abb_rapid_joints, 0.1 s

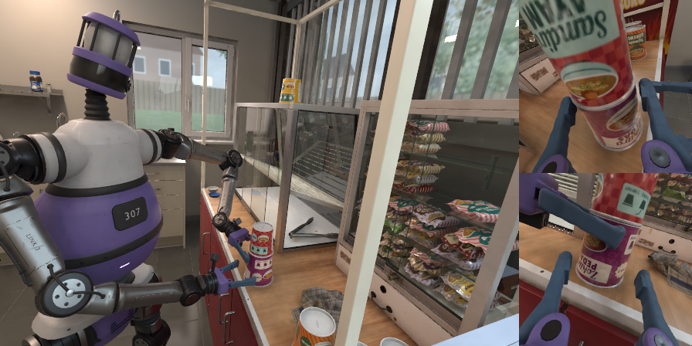R joints 32 -2 -80 58 -131 -18 -14, 459 219 849, 48 87 -6, 88 -48 0, 100. L joints 56 64 -114 112 -58 -53 -49, 476 286 899, 94 -25 -24, -26 -97 0, 100. Torso joints 328. Camera 803 -479 1427, -40 88 -25, 90 43 8
T_ROB_R: MoveAbsJ [31.9,-2.3,-80.2,57.8,-131.2,-17.6,-14.5], vmax, fine, tool0;
T_ROB_R: g_MoveTo 99.8;
T_ROB_L: MoveAbsJ [56.1,64.1,-114.5,111.5,-58.2,-53.1,-48.9], vmax, fine, tool0;
T_ROB_L: g_MoveTo 100.0;
Set_torso [328.2];

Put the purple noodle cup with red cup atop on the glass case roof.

T_ROB_R: MoveAbsJ [34.1,-2.1,-84.2,57.7,-123.4,-19.5,-18.6], vmax, fine, tool0;
T_ROB_L: MoveAbsJ [56.3,63.6,-114.2,111.1,-57.6,-52.8,-49.2], vmax, fine, tool0;
